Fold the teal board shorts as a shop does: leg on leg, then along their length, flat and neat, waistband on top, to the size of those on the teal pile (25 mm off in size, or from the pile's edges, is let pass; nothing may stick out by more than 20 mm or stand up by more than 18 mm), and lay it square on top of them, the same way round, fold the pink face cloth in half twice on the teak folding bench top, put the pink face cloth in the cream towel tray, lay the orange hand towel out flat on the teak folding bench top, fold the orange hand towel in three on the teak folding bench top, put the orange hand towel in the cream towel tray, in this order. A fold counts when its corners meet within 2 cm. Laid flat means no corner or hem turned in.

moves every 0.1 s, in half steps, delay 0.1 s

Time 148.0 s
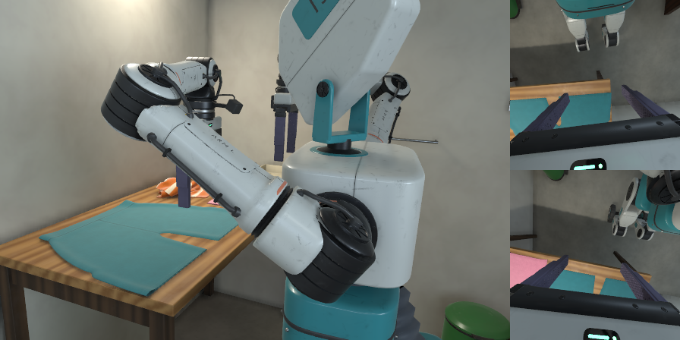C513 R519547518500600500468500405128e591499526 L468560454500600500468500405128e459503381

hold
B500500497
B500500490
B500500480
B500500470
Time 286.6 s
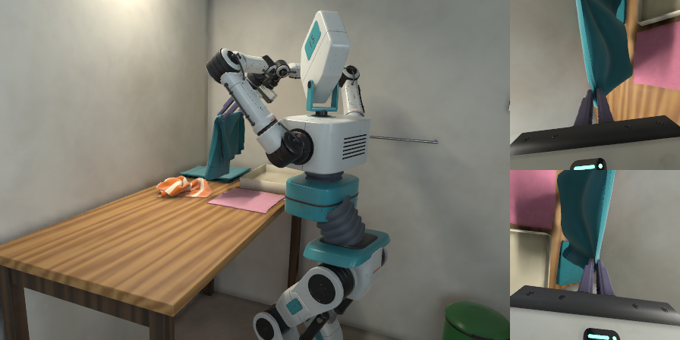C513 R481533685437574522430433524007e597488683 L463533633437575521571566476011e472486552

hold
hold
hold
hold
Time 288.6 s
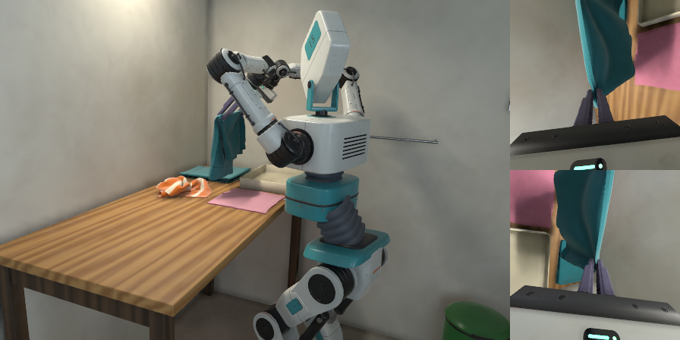C513 R481532686436574523430433525007e597489684 L463532634437575521570567476011e472486552

R495494544504502505500 L493496544504504505500
R494494551505504507500 L490496552505504507500
R492496556507506506500 L490496557505504507500
R490496557507504506500 L488494558505506507500
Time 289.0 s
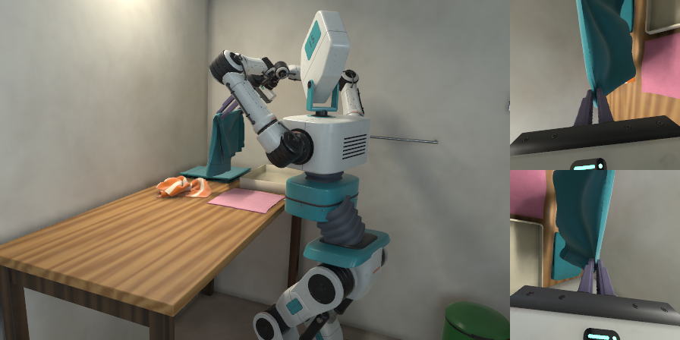C513 R479532697434571527434429525007e598492688 L461532645435572525567570476011e474487559

R489494555505504507500 L485496557508506508500
R488496553505504507500 L484496557508506508500
R486496552507504506500 L483496556505506507500
R484494553507506506500 L482496554507506506500
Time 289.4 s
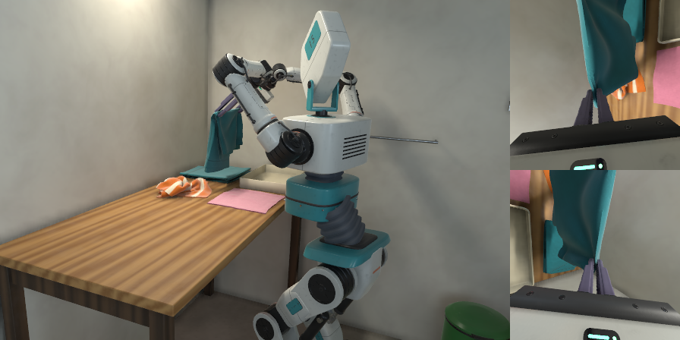C513 R477531709433567531437426524007e597495690 L458531658433567530563574476011e475488566

R485496550505506507500 L481496552508506508500
R483496551506504508500e491506504 L481496552506504508500
R483496551506504508500e488504503 L479496553505504507500
R480496550507504506500 L479496553507506506500
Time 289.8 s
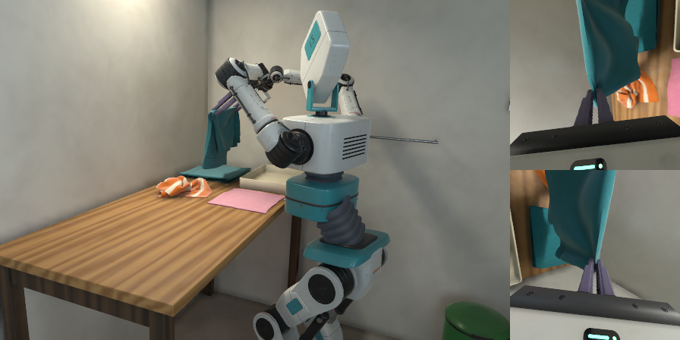C513 R473530719431563536441422523007e595497692 L454531668431563535559577477011e477491573

R480496548507504506500 L478496549508506508500
R479498546505504507500 L475496548508506508500
R479496546505506507500 L476496550507506506500
R477496547507506506500 L475496548505506507500
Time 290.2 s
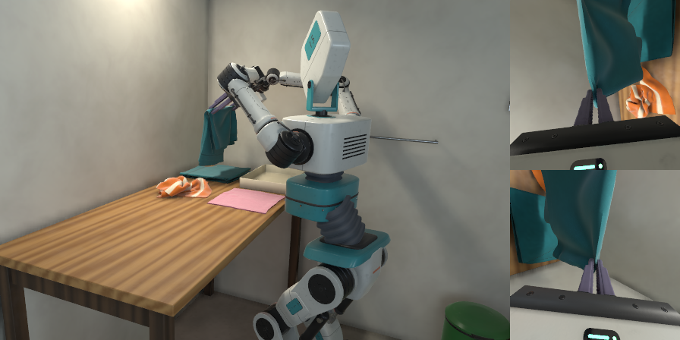C513 R468530731430558541446419522007e590499693 L448530681429558541554581479011e478495579

R476496545508504508500 L474496546506506508500
R475496543507504510500 L473496544508506509500
R473498544507506512500 L472498545509506511500
R471500543507506512500 L469498544507506512500
